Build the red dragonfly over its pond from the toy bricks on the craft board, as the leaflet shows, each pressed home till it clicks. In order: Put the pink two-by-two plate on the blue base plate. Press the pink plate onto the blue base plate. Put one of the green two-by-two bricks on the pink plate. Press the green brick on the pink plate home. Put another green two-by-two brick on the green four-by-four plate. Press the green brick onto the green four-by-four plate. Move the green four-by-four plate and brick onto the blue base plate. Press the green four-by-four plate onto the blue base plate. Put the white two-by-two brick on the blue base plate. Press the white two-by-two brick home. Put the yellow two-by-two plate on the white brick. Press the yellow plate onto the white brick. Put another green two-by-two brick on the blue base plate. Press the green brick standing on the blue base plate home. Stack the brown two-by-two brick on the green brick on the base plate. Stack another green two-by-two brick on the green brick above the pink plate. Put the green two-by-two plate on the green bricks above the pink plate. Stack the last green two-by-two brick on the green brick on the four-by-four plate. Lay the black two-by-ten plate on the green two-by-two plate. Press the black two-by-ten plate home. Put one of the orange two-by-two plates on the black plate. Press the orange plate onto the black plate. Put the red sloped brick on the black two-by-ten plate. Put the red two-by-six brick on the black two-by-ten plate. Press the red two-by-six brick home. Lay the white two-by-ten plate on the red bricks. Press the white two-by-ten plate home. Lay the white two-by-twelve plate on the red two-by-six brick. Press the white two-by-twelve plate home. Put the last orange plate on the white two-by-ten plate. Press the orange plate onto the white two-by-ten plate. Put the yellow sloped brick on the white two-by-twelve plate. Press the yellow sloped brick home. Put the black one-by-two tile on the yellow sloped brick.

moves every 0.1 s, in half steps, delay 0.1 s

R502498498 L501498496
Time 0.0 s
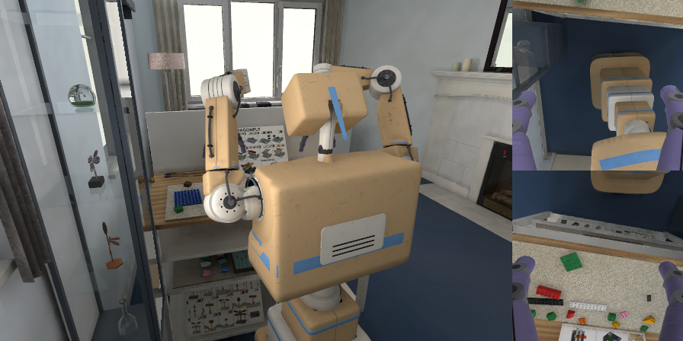C522 R562585528501600500407501464126t500426646i500574647e604524494 L469585504500600500593500536126t500575646i500426647e476527449

R501494496 L501496496
R501486496e496490501 L501486496e500490502
R499474496e496478501 L499474496e501480504
R500464498e496466501 L499462496e499468504
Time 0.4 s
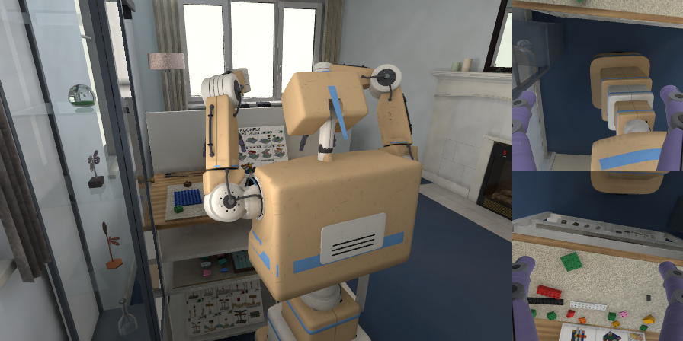C522 R562583528501600500407501464126t500426646i500574647e604523494 L469583504500600499593500536126t500575646i500426647e477526448

R502456498e494460499 L501454496502500500500e502462502
R502446498e488456492 L503440493502500502500e507454494
R499440496e483452489 L502432491502500502500e508450490
R499444496e486454493 L502436491502500502500e505452493
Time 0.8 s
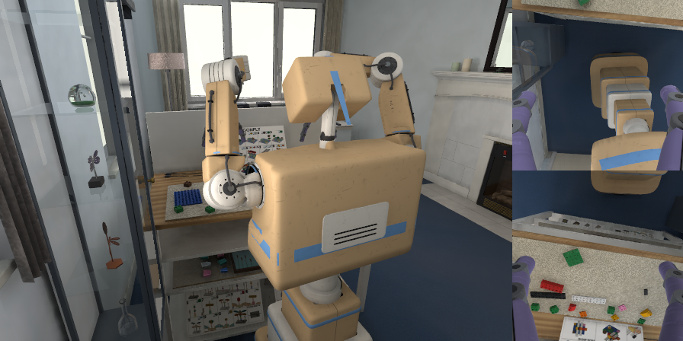C522 R562573528501600500407501464126t500426646i500574647e603514492 L470573504499600501593500536126t500575646i500426647e477517447

R500450498e492456500 L501444494e504454497
R500450498e492456500 L501444496500500500500e504454497
R502452498e494456499 L501446496500500500500e502454498
R502452498e496456501 L501446496e504454497
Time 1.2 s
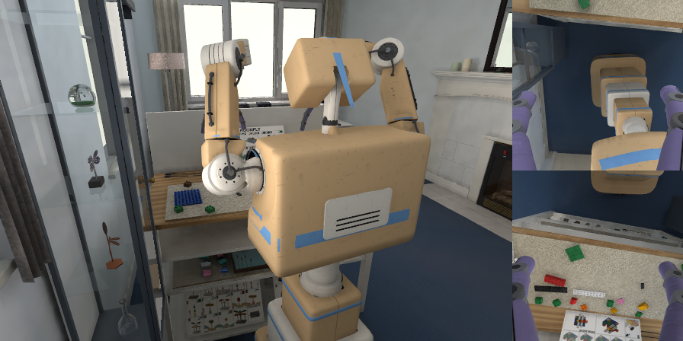C522 R562562528501600500407501464126t500426646i500574647e602504491 L470561503499600503593500536126t500575646i500426647e478507445

R502452498e496456503 L501446496500500500500e504456499
R500452498e494456499 L501446496e504456499
R500452498e494456501 L501446496500500502500e504454499
R501452496e494456501 L501446494e504454499
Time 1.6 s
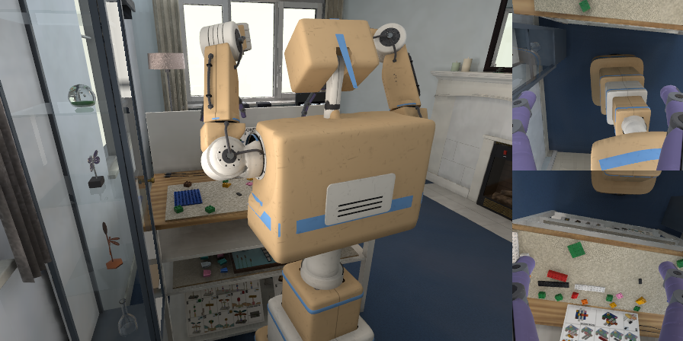C522 R562553528501600500407501464126t500426646i500574647e601494491 L470550502499600504593500536126t500575646i500426647e478496444

R501448496e494454499 L501444494e504454499
R502450498e494456501 L501446496500500500500e502456502
R500450498e494456501 L501446496e502454502
R500454498e496458503 L501452496e502458502
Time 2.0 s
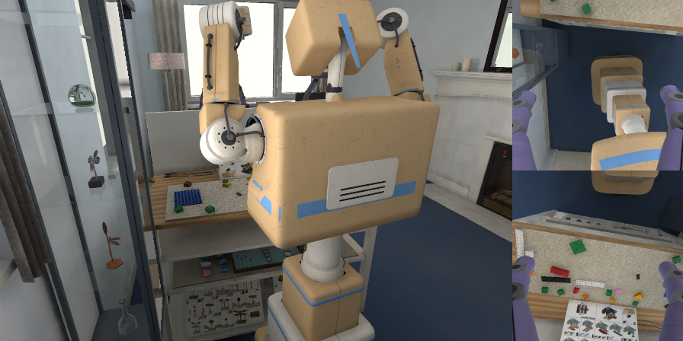C522 R562543528501600500407501464126t500426646i500574647e601484491 L470539502498600504593500536126t500575646i500426647e479486443

R500458498e501458506 L501456496e501458506
R501468496e506464511 L501464496e495464507
R501480496e502480508 L501478496e497478505
hold
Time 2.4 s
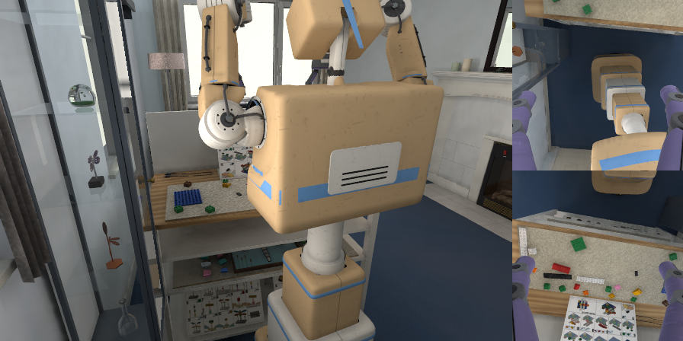C522 R562535528501600500407501464126t500426646i500574647e602476492 L470531502498600504593500536126t500575646i500426647e479477444

hold
hold
hold
hold
B500499504
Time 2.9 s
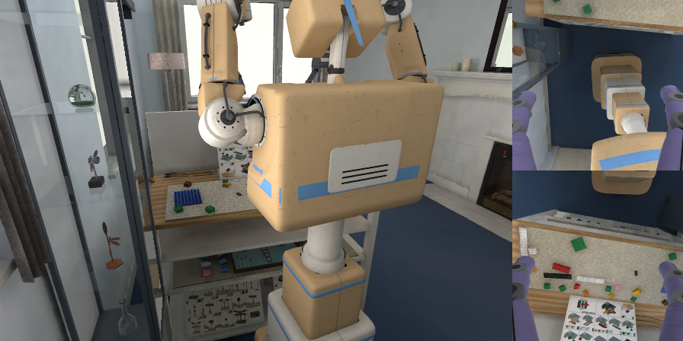C522 R562535528501600500407501464126t500426646i500574647e602475492 L470531502498600504593500536126t500575646i500426647e478475443

B500498511
B501496519
B501494526
B501492534
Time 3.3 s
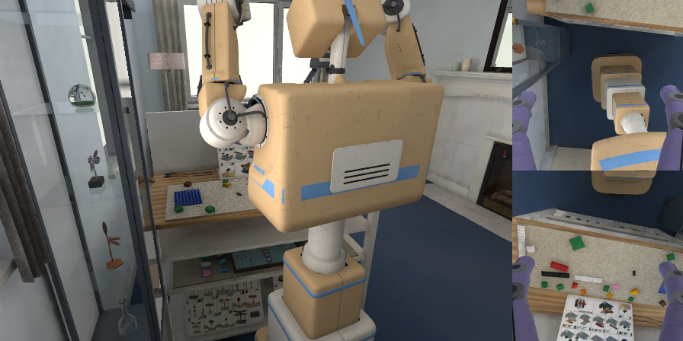C522 R560535529501600500408501462126t500426646i500574647e601475494 L469531500498600504592500539126t500575646i500426647e479475442

L502498498 B502491541
B502490548
B502488553
B503487560
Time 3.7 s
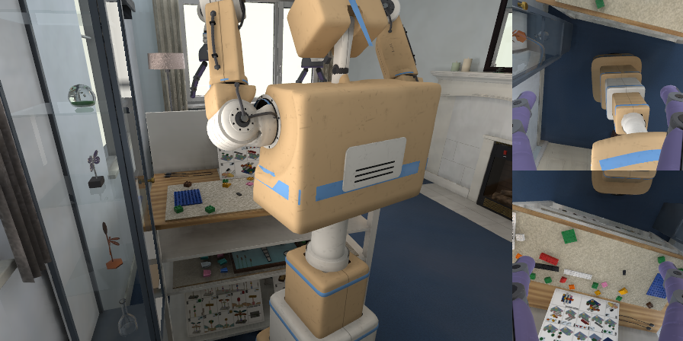C522 R551535532501600500413501451126t500426646i500574647e596475501 L464531492498600503587500549126t500575646i500426647e481475436

B503486565
B503485571
B503483576
B504483580
